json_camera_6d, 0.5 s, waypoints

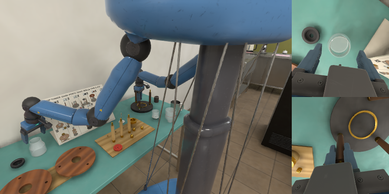R -55 16 1278, -1 91 41, 44 -36 82, 19. L -612 214 821, -32 80 51, 40 -37 84, 82. Base. Camera 662, 1 -91 -41
{"right": {"position": [-0.055, 0.016, 1.278], "rotation": [-0.898, -0.191, 0.397, 0.441, -0.365, 0.820], "gripper": 0.019}, "left": {"position": [-0.612, 0.214, 0.821], "rotation": [-0.857, -0.475, 0.200, 0.401, -0.370, 0.838], "gripper": 0.082}, "base": [0.000, 0.000, 0.000]}

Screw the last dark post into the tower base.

{"right": {"position": [-0.055, 0.023, 1.281], "rotation": [-0.898, -0.192, 0.397, 0.441, -0.365, 0.820], "gripper": 0.000}, "left": {"position": [-0.612, 0.214, 0.821], "rotation": [-0.857, -0.475, 0.200, 0.401, -0.370, 0.838], "gripper": 0.082}, "base": [0.000, 0.000, 0.000]}
